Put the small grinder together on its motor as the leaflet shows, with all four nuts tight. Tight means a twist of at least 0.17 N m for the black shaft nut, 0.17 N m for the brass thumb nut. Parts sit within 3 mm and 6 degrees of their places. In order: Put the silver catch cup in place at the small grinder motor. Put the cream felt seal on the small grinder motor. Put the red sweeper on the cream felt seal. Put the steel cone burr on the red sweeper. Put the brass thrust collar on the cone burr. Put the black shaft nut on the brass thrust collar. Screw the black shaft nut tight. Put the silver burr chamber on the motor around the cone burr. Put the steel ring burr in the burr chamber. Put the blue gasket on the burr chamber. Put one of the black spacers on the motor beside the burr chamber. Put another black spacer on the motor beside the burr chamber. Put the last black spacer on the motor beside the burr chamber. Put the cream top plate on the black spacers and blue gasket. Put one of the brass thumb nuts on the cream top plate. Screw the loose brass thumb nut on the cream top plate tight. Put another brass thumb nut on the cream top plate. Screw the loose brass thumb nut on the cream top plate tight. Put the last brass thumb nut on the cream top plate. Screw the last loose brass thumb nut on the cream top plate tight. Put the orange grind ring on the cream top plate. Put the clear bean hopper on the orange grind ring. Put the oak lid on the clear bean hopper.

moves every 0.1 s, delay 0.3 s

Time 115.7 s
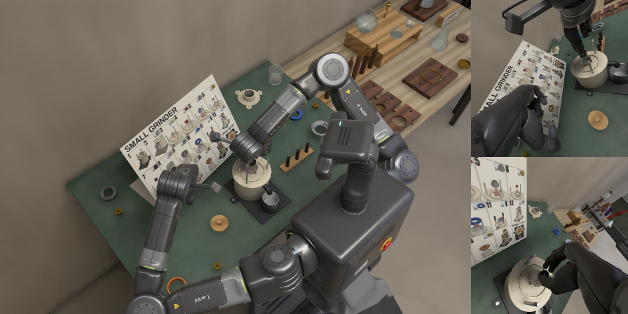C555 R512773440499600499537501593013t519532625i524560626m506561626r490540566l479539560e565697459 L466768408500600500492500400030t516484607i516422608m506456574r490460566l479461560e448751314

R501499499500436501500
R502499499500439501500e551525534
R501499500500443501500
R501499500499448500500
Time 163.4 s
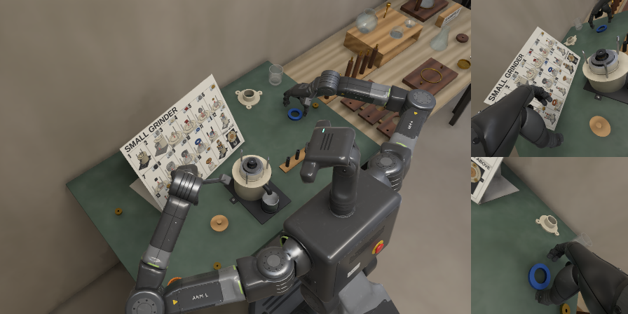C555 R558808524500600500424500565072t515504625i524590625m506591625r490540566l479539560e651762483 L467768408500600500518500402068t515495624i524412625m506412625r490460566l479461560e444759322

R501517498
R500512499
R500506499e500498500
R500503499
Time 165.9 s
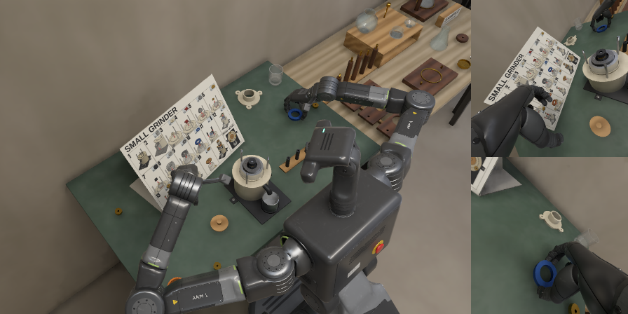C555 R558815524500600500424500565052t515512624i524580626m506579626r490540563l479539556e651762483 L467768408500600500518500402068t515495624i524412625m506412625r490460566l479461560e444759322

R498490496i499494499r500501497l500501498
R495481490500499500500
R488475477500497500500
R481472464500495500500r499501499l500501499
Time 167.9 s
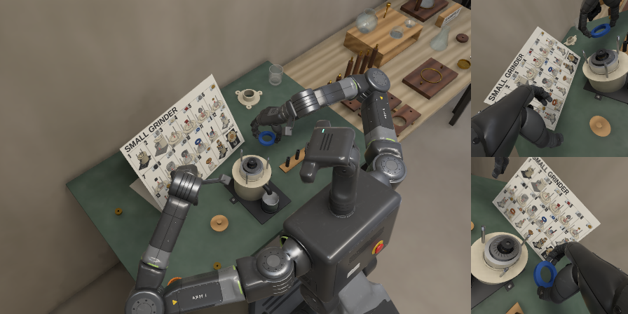C555 R523774461500600500408500539052t515512624i523578625m506579626r490542556l478542551e611749495 L467768408500600500518500402068t515495624i524412625m506412625r490460566l479461560e444759322

R483501466500495501500
R491513480
R497515492
R500508498499500500500
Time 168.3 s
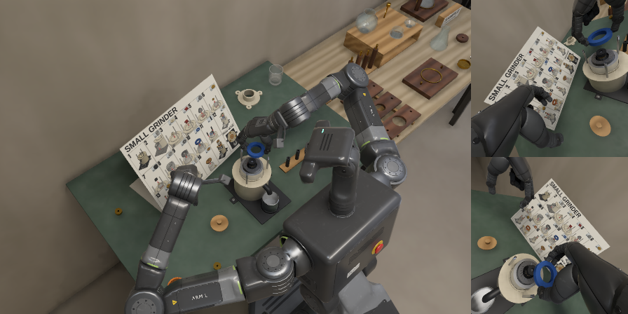C555 R513766443501600500405501531052t515512624i523578625m506579626r490542556l478542551e591740492 L467768408500600500518500402068t515495624i524412625m506412625r490460566l479461560e444759322

hold
R501500499
hold
hold
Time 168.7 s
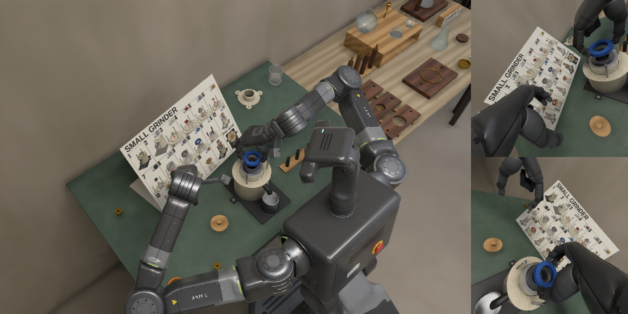C555 R511771440500600500404500529052t515512624i523578625m506579626r490542556l478542551e586742491 L467768408500600500518500402068t515495624i524412625m506412625r490460566l479461560e444759322

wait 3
R502499501
R503499501
hold
hold
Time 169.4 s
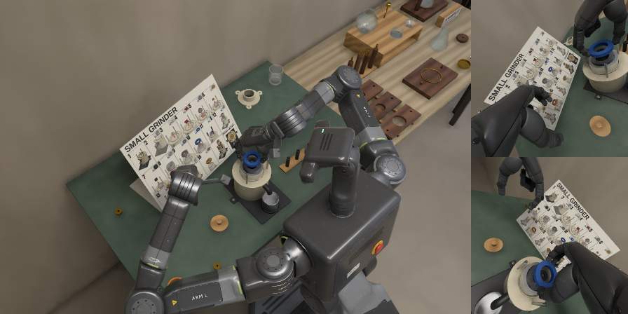C555 R511771440500600499404500529052t515512624i523578625m506579626r490542556l478542551e586742491 L467768408500600500518500402068t515495624i524412625m506412625r490460566l479461560e444759322

hold
R501500499501500500500
R501502499502500500500
R501505499
R501507499
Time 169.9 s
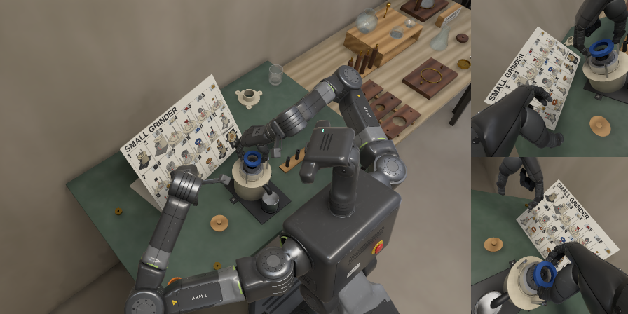C555 R512771440500600499404500529052t515512624i523578625m506579626r490542556l478542551e586742491 L467768408500600500518500402068t515495624i524412625m506412625r490460566l479461560e444759322

R502508499
R502508500
R501508500
R501508500
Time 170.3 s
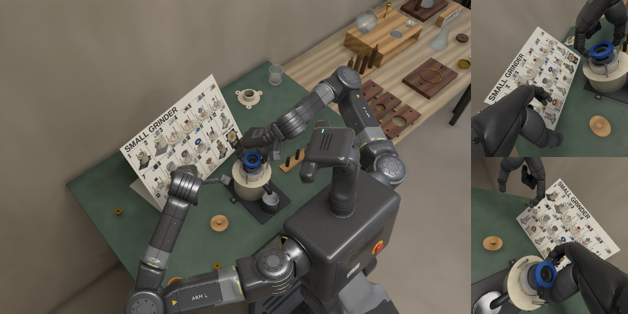C555 R512773440500600501404500529052t515512624i523578625m506579626r490542556l478542551e586743491 L467768408500600500518500402068t515495624i524412625m506412625r490460566l479461560e444759322

R501506500
hold
hold
hold
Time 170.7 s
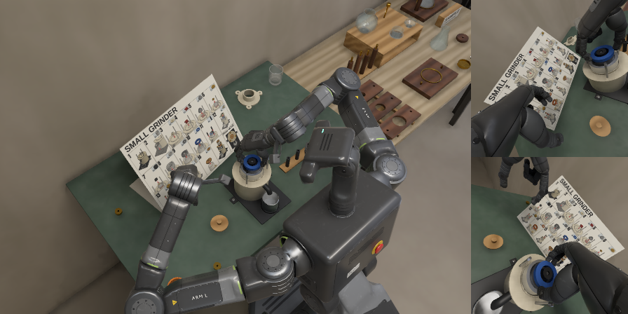C555 R512776440500600501404500529052t515512624i523578625m506579626r490542556l478542551e586745491 L467768408500600500518500402068t515495624i524412625m506412625r490460566l479461560e444759322

hold
R502499499
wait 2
R501499499
hold
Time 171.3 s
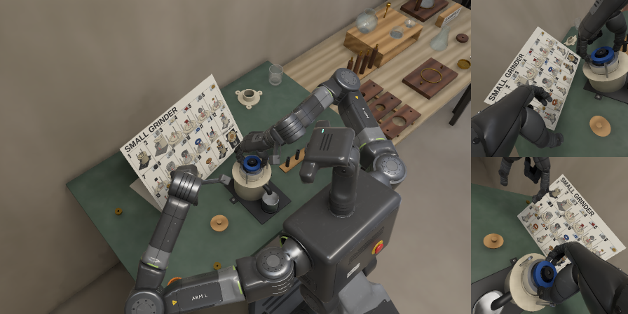C555 R512778439500600501404500529052t515512624i523578625m506579626r490542556l478542551e586745491 L467768408500600500518500402068t515495624i524412625m506412625r490460566l479461560e444759322

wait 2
Rt501506500i500497500m500496499
R501499500500499500500t499500500i500499500m500499500
Rt500499500i500501500m500501500
R502497500t500499500i500502500m500502500
R504488501500502500500t500499500i500503500m500503500
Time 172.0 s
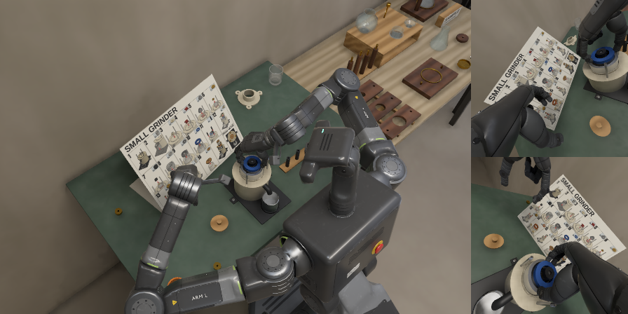C555 R512778439500600501404500529053t515511625i524578625m506579626r490542556l478542551e586745491 L467768408500600500518500402068t515495624i524412625m506412625r490460566l479461560e444759322

R507478504500505501500t500498500i500503500m500503500
R512475508500511501500t500494500i500508500m500508500r500500503l501498502
R517480511500516500500t500496500r500499504l500499503
R520487513500520500500r500497504l501498506e512482500
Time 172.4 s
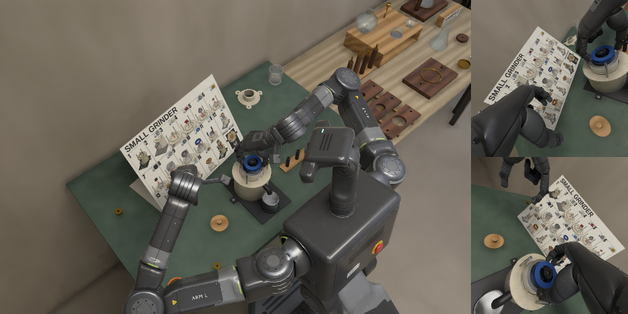C555 R512775440500600501405500530057t515509625i524581625m506581626r490542556l478542551e586745491 L467768408500600500518500402068t515495624i524412625m506412625r490460566l479461560e444759322

R521493514500521500500r500499505l500499504e512485500
R522499515500521500500e513488500
R522503515500521500500r500500504l500500502e515485499
R522507515500521500500r500500502e517481498
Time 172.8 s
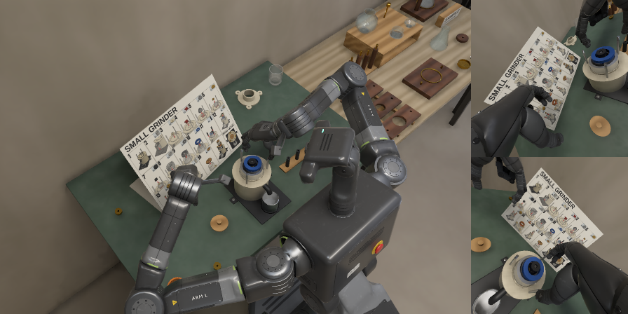C555 R518769444500600501413499550068t515505625i524588625m506589626r490540560l478540555e589738491 L467768408500600500518500402068t515495624i524412625m506412625r490460566l479461560e444759322

R521509514500521500500r500500502e519478497
R521509514500520500500r500500502l501500501e517476493
R521510514500521500500e515481495
R521509514500520500500e514482494
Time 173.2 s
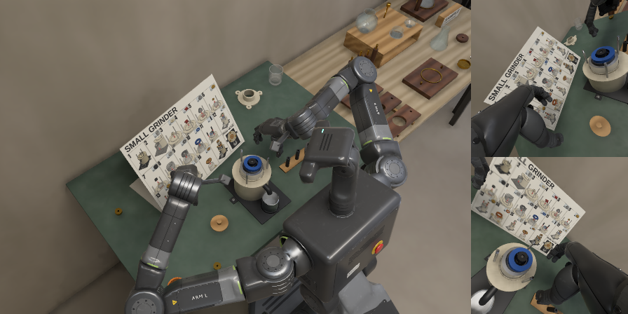C555 R526771450500600501431499572069t515505625i524588625m506589626r490540565l478540558e595732490 L467768408500600500518500402068t515495624i524412625m506412625r490460566l479461560e444759322

R521510514500521500500l500499501e512485495
R521509514500520500500e512483493
R521510514500521500500e510486494
R522510515500521500500e512485493
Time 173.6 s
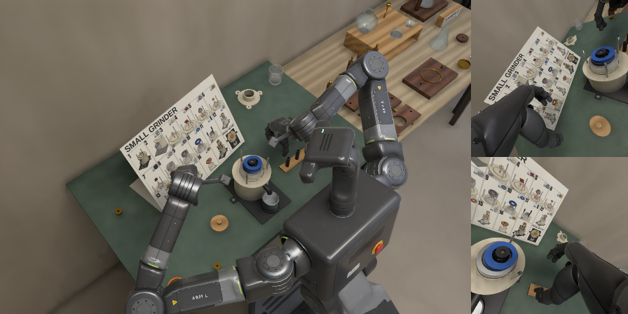C555 R534775455500600500454499589069t515505625i524588625m506589626r490540566l479540559e602724488 L467768408500600500518500402068t515495624i524412625m506412625r490460566l479461560e444759322

R522511514500521500500e510488494
R521510514500521499500e508485492
R520509514500521499500e506489494
R521509514500520500500e507493495
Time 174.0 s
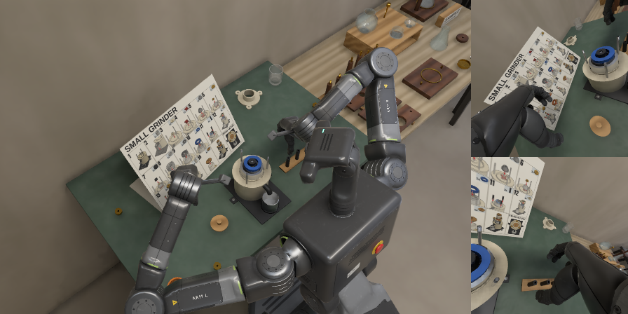C555 R542779461499600500480500598069t515505625i524588625m506589626r490540566l479539559e606719486 L467768408500600500518500402068t515495624i524412625m506412625r490460566l479461560e444759322

R522510514500520500500e508493495
R522510514500521500500e508495497
R521510514500521500500e507500500
R521510514500521500500
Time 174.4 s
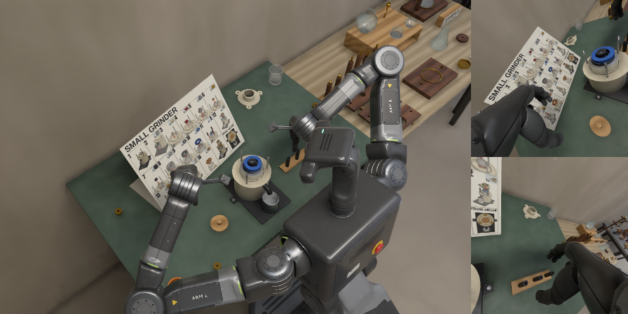C555 R550783466500600500508500600069t515505625i524588625m506589626r490540566l479539559e610715484 L467768408500600500518500402068t515495624i524412625m506412625r490460566l479461560e444759322

R521510514500521500500
R521510514500521500500
R520512513500519500500
R516517510500515499500
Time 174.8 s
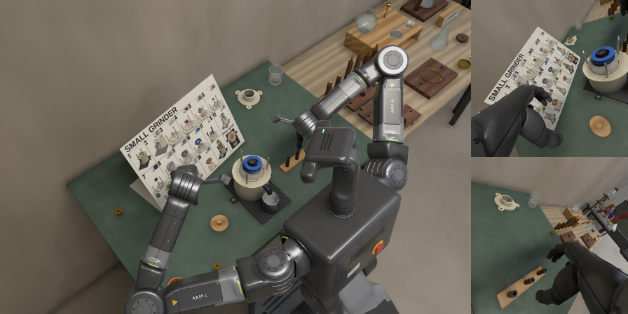C555 R558787472500600500536500593069t515505625i524588625m506589626r490540566l479539559e613714484 L467768408500600500518500402068t515495624i524412625m506412625r490460566l479461560e444759322

R511522507500510499500
R505518503
R502509501
R501502499
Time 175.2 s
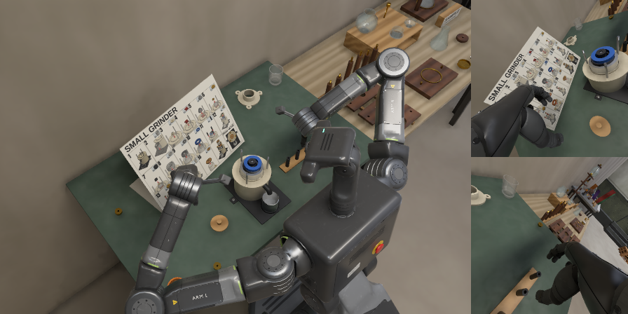C555 R564793477500600500556500583069t515505625i524588625m506589626r490540566l479539559e617719486 L467768408500600500518500402068t515495624i524412625m506412625r490460566l479461560e444759321

R501500499
hold
hold
hold
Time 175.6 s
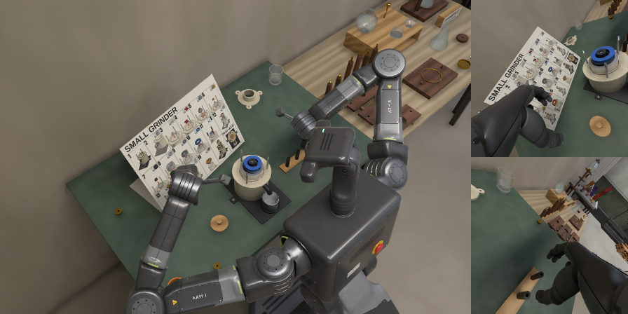C555 R565797477500600500558500581069t515505625i524588625m506589626r490540566l479539559e616722487 L467768408500600500518500402068t515495624i524412625m506412625r490460566l479461560e444759321

hold
hold
R501499499
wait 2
R500509499t500505500i500494500m500494500
R500518499500501501500t500511500i500489500m500489500e491507503
R501520500t500511500i500488500m500488500e491508503
R501514500t500511500i500488500m500488500e494505502
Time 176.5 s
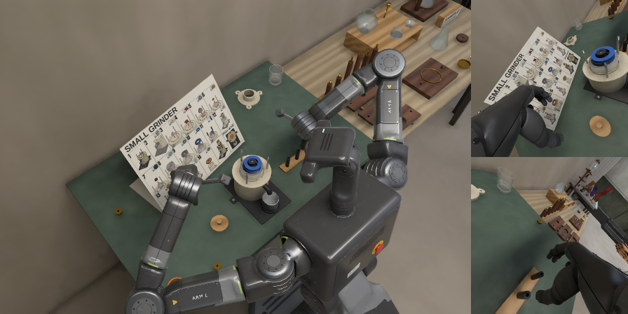C555 R565797477500600500558500581069t515505625i524588625m506589626r490540566l479539559e615722487 L467768408500600500518500402068t515495624i524412625m506412625r490460566l479461560e444759321

R501508500t500510500i500489500m500488500
R501503499t500510500i500495500m500494500
Rt500503500i500496500m500495500 L501499499
Rt500504500
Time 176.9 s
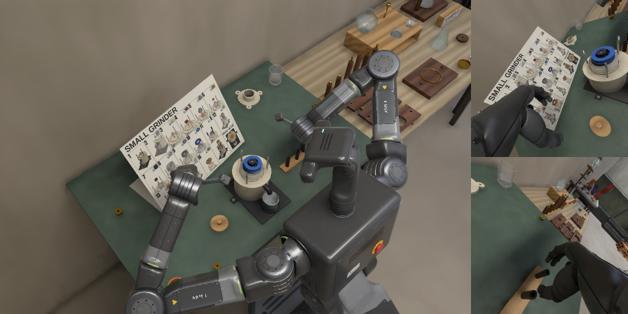C555 R565804477500600500559500581044t515516625i524575625m506576626r490540566l479539559e613724489 L467768408500600500518500402068t515495624i524412625m506412625r490460566l479461560e444759322

Rt500505498i500496499m500495498r500500499
Rt500502500i500499500m500500499
Rm500501500
Rt500502501i500497501m500497501
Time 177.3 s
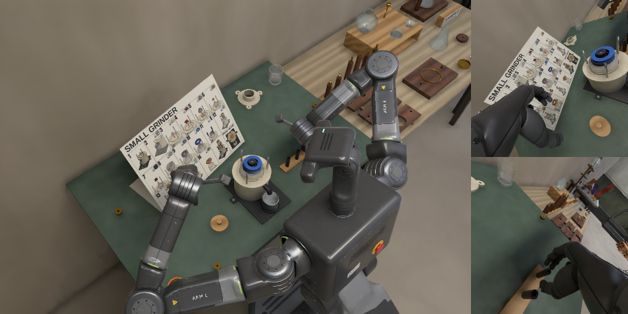C555 R565805477499600500559500581030t515524625i524569625m506568626r490540566l479539559e612724489 L467768408500600500518500402068t515495624i524412625m506412625r490460566l479461560e444759321

Rt500505500i500495500
Rt500506500i500494500m500495500
Rt500505500i500494500m500495500
Rt500505500i500494500m500495500
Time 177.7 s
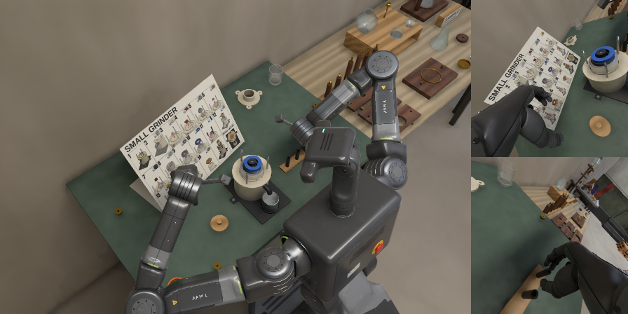C555 R565805477500600500559501581023t515528625i524566626m506565625r490540566l479539559e612724489 L467768408500600500518500402068t515495624i524412625m506412625r490460566l479461560e444759321

Rt500505500i500494500m500495500
Rt500505500i500493500m500494500
Rt500500499i500499500m500495500
Rt500503499i499496499m500499499
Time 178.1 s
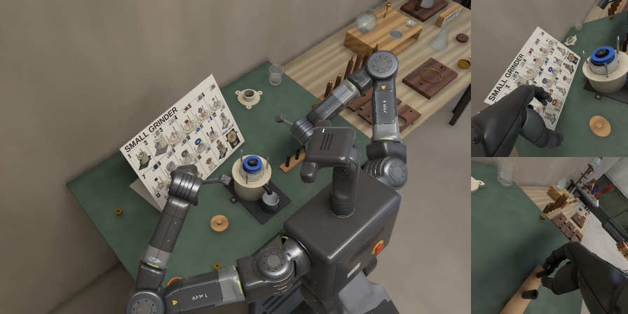C555 R565805477499600500559501581011t515533625i524559626m506560626r490540566l479539559e612724489 L467768408500600500518500402068t515495624i524412625m506412625r490460566l479461560e444759321

Rt501508498i499495498m500498498l500500499
Rt501513497i498493498m500497498r500500497l501500498
Rt501511497i499494498l501501497
Rr500500497
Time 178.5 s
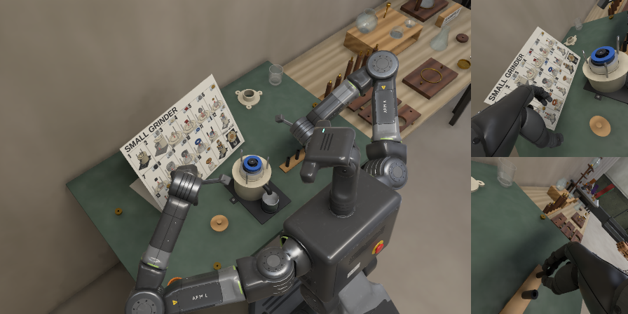C555 R565805477499600500559501581007t515534625i524556626m506556625r490540566l479539559e612724489 L467768408500600500518500402068t515495624i524412625m506412625r490460566l479461560e444759321

R501498500r500500497l501500497
R500490499r500500497l500500498
R499480499500499500500r500500497l500500498
R496472495501496500500r500500497l500500498
